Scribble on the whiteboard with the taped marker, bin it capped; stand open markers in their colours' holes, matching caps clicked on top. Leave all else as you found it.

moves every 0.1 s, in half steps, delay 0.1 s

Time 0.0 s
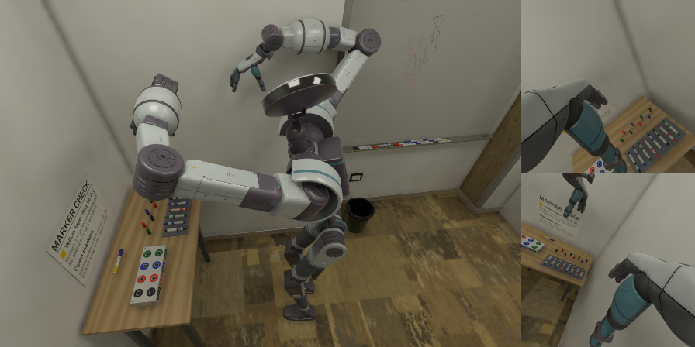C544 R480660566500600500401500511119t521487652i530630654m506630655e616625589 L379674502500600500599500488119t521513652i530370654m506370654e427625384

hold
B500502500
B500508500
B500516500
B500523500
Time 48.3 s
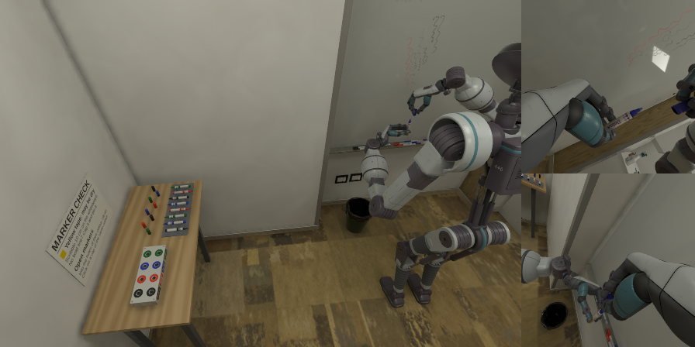C544 R715727606502600503421500562004t521545653i533566654m509573654e831735580 L718768618598484488487499401009t521459654i534429655m508429654e648796485

L493494559467496509500
L491486549465494509500
L490478547465494509500
L488470546465494509500
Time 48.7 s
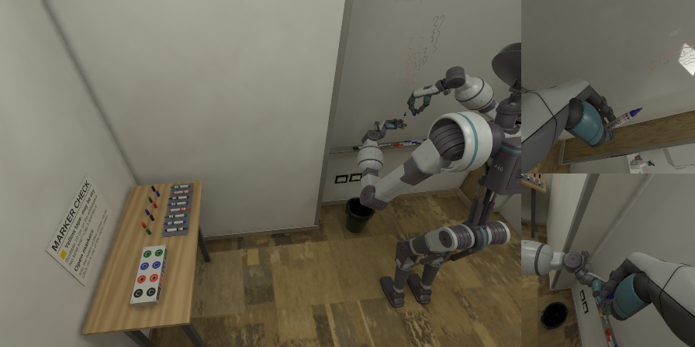C544 R715727606502600503421500562004t521545653i533566654m509573654e831734580 L717766631599486494490475404009t521459654i534429655m508429654e639790497

L487462544465494509500
L486460540465492509500
L485458538465492509500
L485456538464494508500
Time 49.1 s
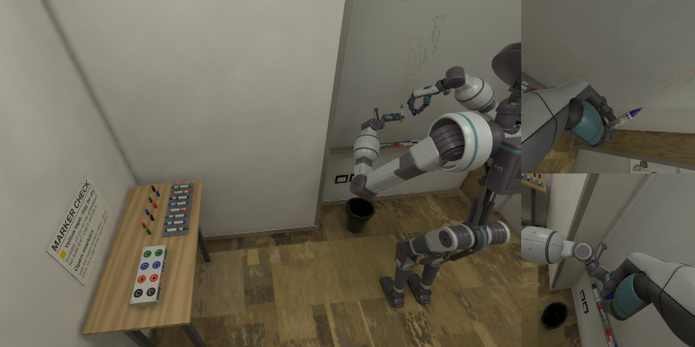C544 R715727606502600503421500562004t521545653i533566654m509573654e831735580 L714758641600491501496450414009t521459654i534429655m508429654e627781509

L486456542466494507500
L487464550466492507500
L491472553466492507500
L493482543472494506500
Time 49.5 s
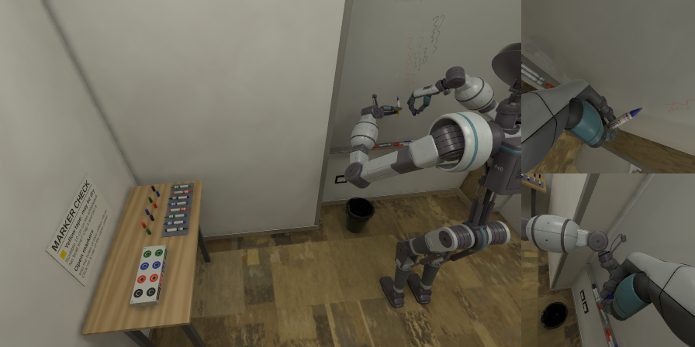C544 R715727606502600503421500562004t521545653i533566654m509573654e831735580 L711750651600496508503429430009t521459654i534429655m508429654e621772522

L496492529483496505500
L498500516493498503500
L500498504
hold
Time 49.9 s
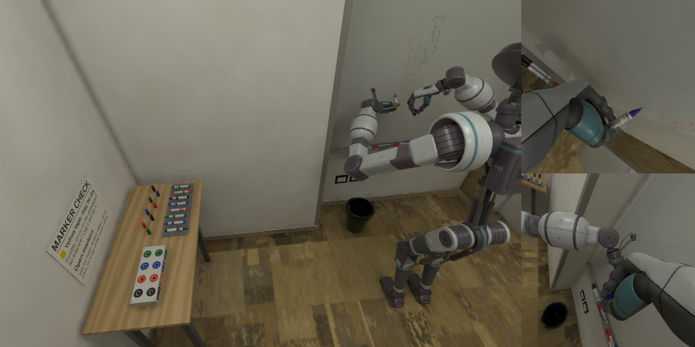C544 R715727606502600503421500562004t521545653i533566654m509573654e831735580 L710749657599500510506422438009t521459654i534429655m508429654e621766531

hold
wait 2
L502502499
hold
hold
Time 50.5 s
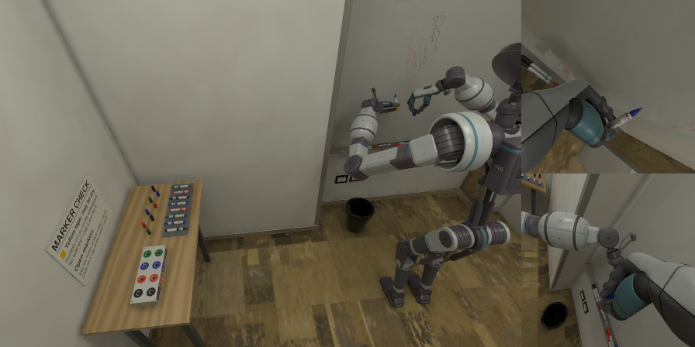C544 R715727606502600503421500562004t521545653i533566654m509573654e831735580 L711749656599500510506422438009t521459654i534429655m508429654e621766531

hold
L500500515
L498500529
L498500529
L499500520
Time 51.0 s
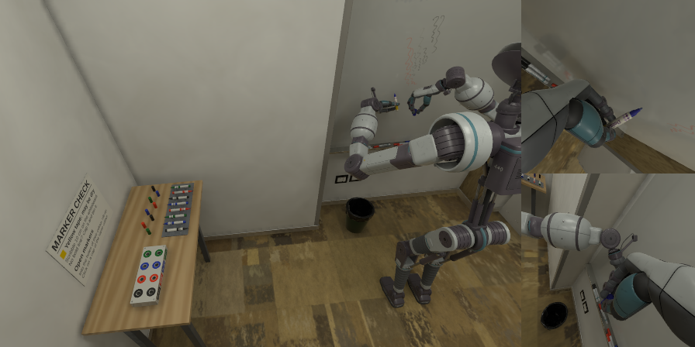C544 R715726605502600503421500562004t521545653i533566654m509573654e831735580 L711748659600500510506422438009t521459654i534429655m508429654e622765533

L499500509
hold
hold
hold
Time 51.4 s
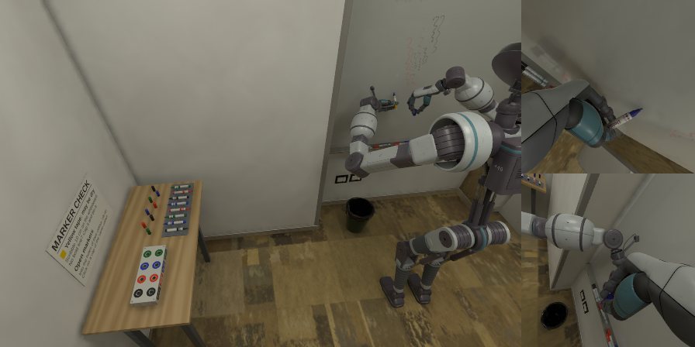C544 R715727606502600503421500562004t521545653i533566654m509573654e831735580 L710749662600500510506422438009t521459654i534429655m508429654e623765535

L500500506
L500500511
hold
hold
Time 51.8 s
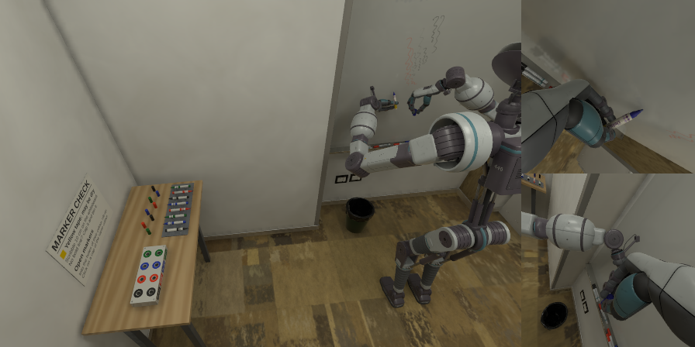C544 R715727606502600503421500562004t521545653i533566654m509573654e831735580 L710749663600500510506422438009t520459654i533430655m508428654e624764536

hold
L503512503
L505524502
L494532500
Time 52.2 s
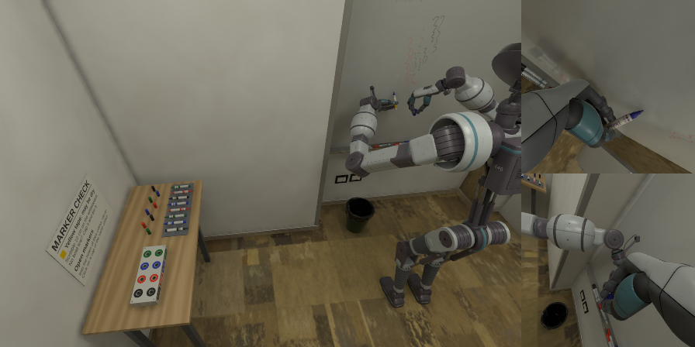C544 R715726605502600503421500562004t521545653i533566654m509573654e831734580 L710749663599500510506422438009t520459654i533430655m508428655e624765536

L481530501
L496528501
L520530503
L507530502
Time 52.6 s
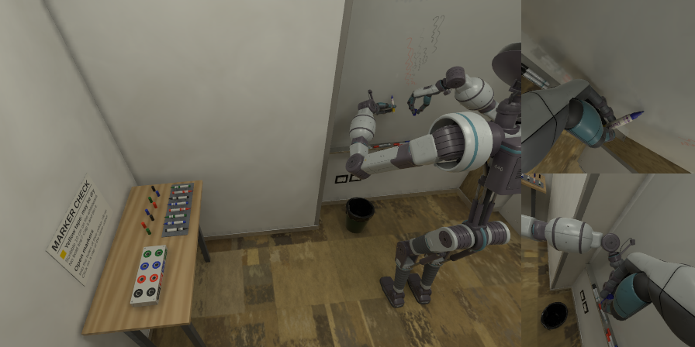C544 R715727606502600503421500562004t521545653i533566654m509573654e831735580 L709756663599500510506422438009t519459654i533431655m508428655e625767534

L483528500
L494528500
L516530502
L504530500
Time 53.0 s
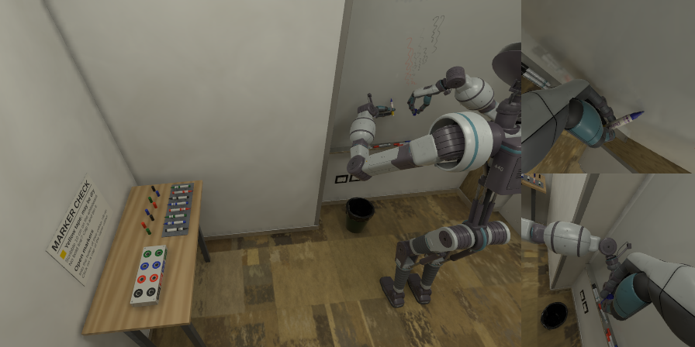C544 R715726606502600503421500562004t521545653i533566654m509573654e831735580 L710762664600500510506422438009t519459654i533431655m508428655e626768533

L483528500
Rt498511496i500499499m499489495 L494530500
L518528502
L507528502
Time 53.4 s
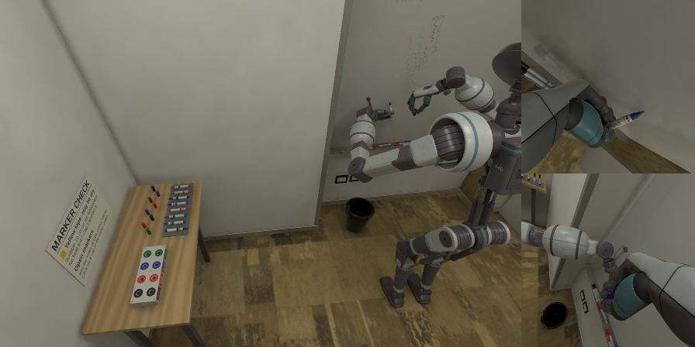C544 R715727606502600503421500562004t521545653i533565654m509573654e831735580 L709768664599500510506422438009t519459654i533431655m508428655e627770531

L483528500t508468488m500515493
L492530501
L516530502
L511530500
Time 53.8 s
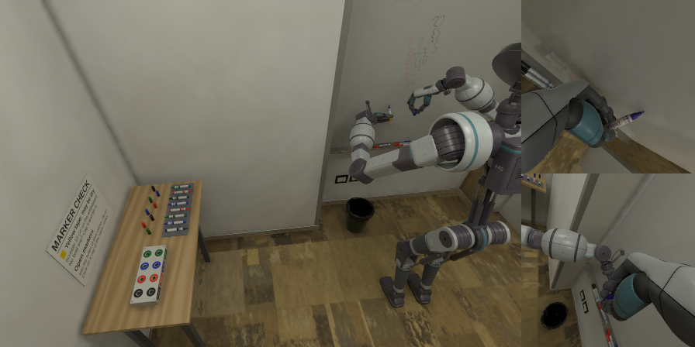C544 R715727606502600503421500562004t521545652i533565653m509573654e831735580 L709774664599500510506422438009t520459654i534431655m509428655e629772530

L487530501498500501500
L487528501
L501524502
L504518500
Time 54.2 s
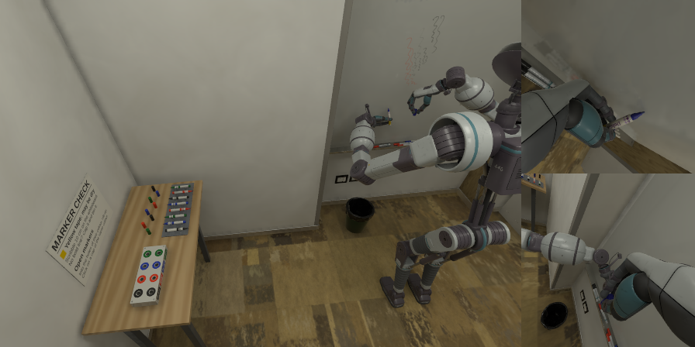C544 R716727606502600503421500562004t521545652i533565653m509573654e831735580 L709781664600500510506422438009t520459654i534431655m509428655e630773529

Le496498501
hold
hold
L502500484
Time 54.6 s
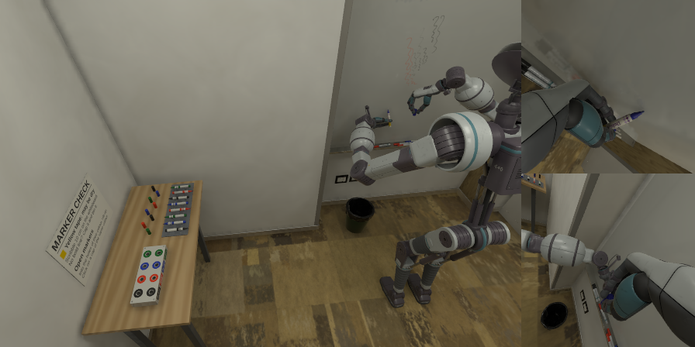C544 R715727606502600503421500562004t521545652i533565653m509573654e831735580 L710783664600500510506422438009t520459654i534431655m509428655e630773529

L503498464500500500500
L509490445508500499500
L514476437520502496500
L515476440528506494500
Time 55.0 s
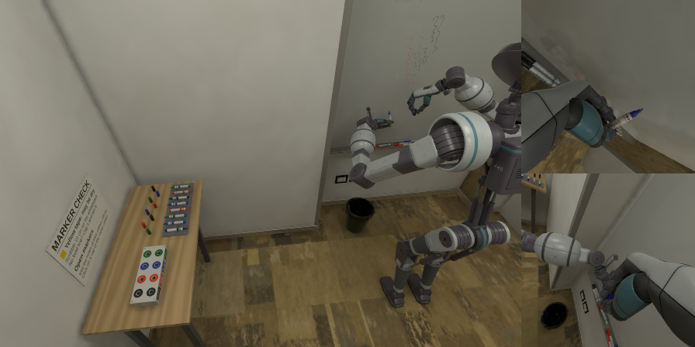C544 R715727606502600503421500562004t521545652i533565653m509573654e831735580 L711782657599500510506423436009t521459654i534430655m509429654e628776523

L513480450531506492500
L510484455533506491500
L511486457536506492500
L510486455536506492500
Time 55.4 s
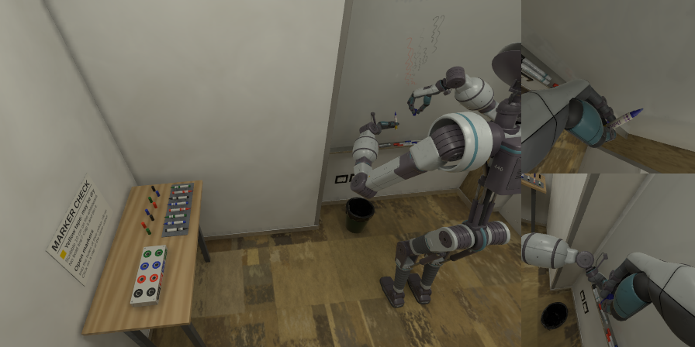C544 R715727606502600503421500562004t521545652i533565653m509573654e831735580 L714777645600494506501439421009t521459654i534430655m509429654e628782510

L512486454536506492500
L510484455535506491500
L510486455535506491500
L510488453535506491500
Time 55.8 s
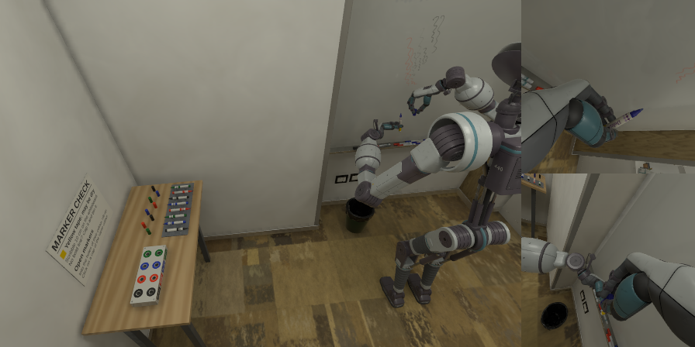C544 R715727606502600503421500562004t521545652i533565653m509573654e831735580 L716773635599489500496462408009t521459654i534430655m509429654e633787500

L508488454536506492500
L508490454536506492500
L509490451533506491500
L509490434525506492500
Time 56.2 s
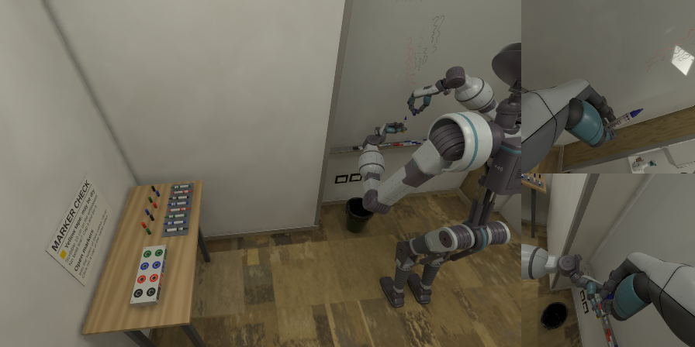C544 R715727606502600503421500562004t521545652i533565653m509573654e831735580 L718770625599485493491488401009t521459654i534430655m509429654e643793491

L508488422517504495500
L506492429
L504494449504502499500
L501498476
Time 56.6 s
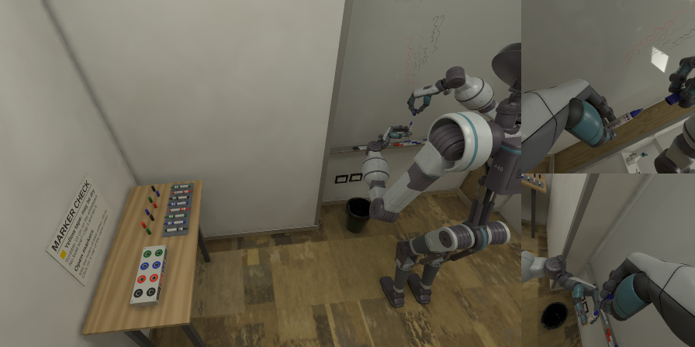C544 R715727606502600503421500562004t521545652i533565653m509573654e831735580 L719768610598484489489502401009t521459654i534430655m509429654e647796479

hold
hold
hold
R500508494500500496500
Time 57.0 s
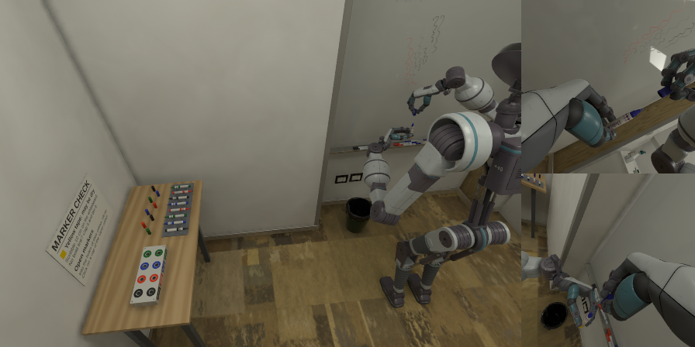C544 R715727606502600503421500562004t521545652i533565653m509573654e831735580 L719768607598484488488503401009t521459654i534430655m509429654e647796476

R497514488503500492500
R495518487505500490500
R497516486503500490500 L500500500
R499510492
